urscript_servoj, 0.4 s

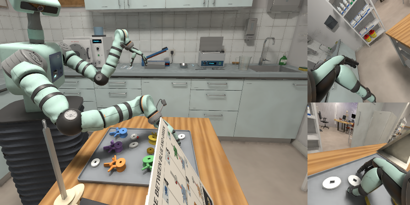R joints 41 45 -33 81 39 -93 146, 623 -379 876, 49 12 -87, 23 -97 0, 29, tips 13 11 105, 13 68 105, 5 37 62. L joints 65 -15 25 108 42 -160 54, 535 167 1108, 0 0 -100, -100 0 0, 81, tips 13 10 103, 18 -89 104, 3 -90 105. Torso joints 269. Base. Camera 417 -988 1305, 17 91 -37, 98 -19 -1
servoj([0.7202, 0.7904, -0.5690, 1.4201, 0.6865, -1.6195, 2.5482]) # right
rq_move(165) # right
set_thumb([0.013, 0.011, 0.105]) # right
set_index([0.013, 0.068, 0.105]) # right
set_middle([0.005, 0.037, 0.062]) # right
servoj([1.1377, -0.2668, 0.4447, 1.8866, 0.7258, -2.7875, 0.9377]) # left
rq_move(0) # left
set_thumb([0.013, 0.010, 0.103]) # left
set_index([0.018, -0.089, 0.104]) # left
set_middle([0.003, -0.090, 0.105]) # left
set_torso([0.269])
set_base([0.000, 0.000, 0.0000])

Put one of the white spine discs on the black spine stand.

servoj([0.7171, 0.7897, -0.5709, 1.4159, 0.6810, -1.6107, 2.5468]) # right
rq_move(164) # right
set_thumb([0.013, 0.011, 0.104]) # right
set_base([0.000, 0.000, 0.0002])
